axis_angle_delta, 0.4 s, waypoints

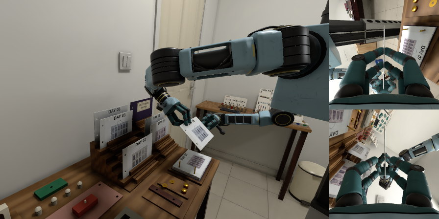R 381 94 180, -29 95 10, -52 -25 82, 24, tips 19 -20 131, 19 20 131, -19 20 131, -19 -20 131. L 365 232 213, -74 -34 -57, 52 24 -82, 0, tips 18 5 129, 19 -6 130, -19 -6 130, -19 5 130. Base. Camera -101 684 454, 78 -56 -28, -56 -83 8

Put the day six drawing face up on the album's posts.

right position: -0.7 2.0 0.3; rotation: -0.14 0.11 -0.98 0.5; gripper: 1.3; thumb: 0.0 0.6 0.0; index: 0.0 -0.5 0.0; middle: 0.0 -0.5 0.0; ring: 0.0 0.6 0.0
left position: 0.0 0.0 0.0; gripper: 0.0; thumb: 0.0 -2.6 -1.8; index: 0.0 4.0 -3.6; middle: 0.0 4.0 -3.6; ring: 0.0 -3.9 -3.6
base: 0.0 0.0 0.0
